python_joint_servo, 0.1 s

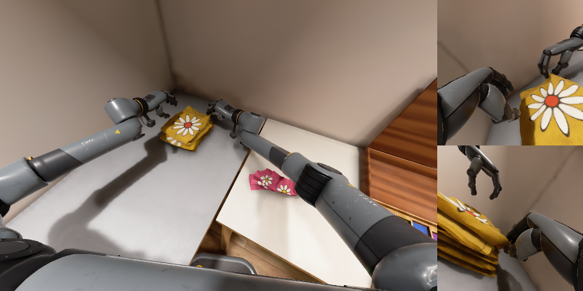R joints 53 11 -61 37 -1 27 54, 730 109 850, 39 60 -70, 38 59 71, 1, tips 17 39 123, 24 56 125, 6 57 124, -13 51 121. L joints 21 69 -37 105 28 -19 44, 663 274 921, 46 -18 -87, -82 30 -49, 41, tips 16 -18 123, 26 -76 125, 6 -76 125, -15 -76 121. Torso joints 623. Base. Camera 126 8 1372, 62 7 -78, 11 -99 0
right.servo_j([0.933, 0.197, -1.071, 0.643, -0.024, 0.467, 0.936])
right.gripper.move(0.001)
right.move_thumb(0.017, 0.039, 0.123)
right.move_index(0.024, 0.056, 0.125)
right.move_middle(0.006, 0.057, 0.124)
right.move_ring(-0.013, 0.051, 0.121)
left.servo_j([0.374, 1.208, -0.653, 1.839, 0.494, -0.328, 0.764])
left.gripper.move(0.041)
left.move_thumb(0.016, -0.018, 0.123)
left.move_index(0.026, -0.076, 0.125)
left.move_middle(0.006, -0.076, 0.125)
left.move_ring(-0.015, -0.076, 0.121)
torso.move(0.623)
base.move(0.000, 0.000, 0.000)

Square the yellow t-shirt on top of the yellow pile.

right.servo_j([0.933, 0.198, -1.070, 0.645, -0.025, 0.465, 0.936])
right.gripper.move(0.000)
right.move_thumb(0.018, 0.050, 0.119)
right.move_index(0.023, 0.049, 0.122)
right.move_middle(0.006, 0.054, 0.123)
left.servo_j([0.143, 1.141, -0.470, 1.881, 0.322, -0.229, 0.793])
left.move_thumb(0.016, -0.019, 0.123)
